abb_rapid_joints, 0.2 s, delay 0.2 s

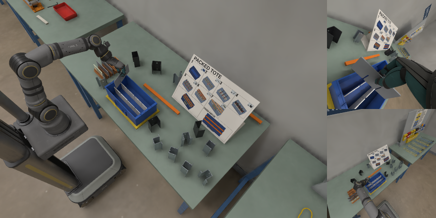R joints -12 6 -9 101 -42 65 87, 480 -85 190, 1 -6 -100, 36 -93 6, 0, tips 12 34 104, 17 44 105, 4 45 105. Torso joints 505. Base. Camera 135 -785 1031, 36 38 -85, 73 -68 0
MoveAbsJ [-11.9,6.3,-9.3,101.3,-41.9,65.1,87.2], vmax, fine, tool0;
g_MoveTo 0.0;
Set_thumb [12.0,34.4,104.3];
Set_index [16.8,44.4,104.9];
Set_middle [3.8,45.4,104.6];
Set_torso [505.0];
Set_base [0.0,0.0,0.0];

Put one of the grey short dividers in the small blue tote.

MoveAbsJ [-8.1,9.3,-13.5,98.3,-41.8,69.8,93.1], vmax, fine, tool0;
Set_thumb [13.6,49.5,98.3];
Set_index [16.5,33.8,100.2];
Set_middle [4.0,40.1,102.1];
